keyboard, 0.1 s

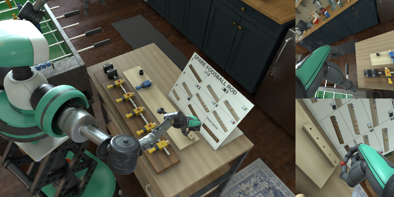R 206 1032 647, 19 97 -18, 71 -1 71, 0, tips 18 35 106, 20 56 107, 7 45 62, -10 43 56, -22 42 51. L -253 621 1084, 0 100 0, -60 0 -80, 96, tips 15 12 123, 21 -106 124, 4 -106 125, -13 -107 122, -28 -104 102. Base. Camera 1890, 0 77 64, 100 0 0

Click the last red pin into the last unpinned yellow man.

R> a27 r3 s12 l1 x1 thumb 0 1 -1
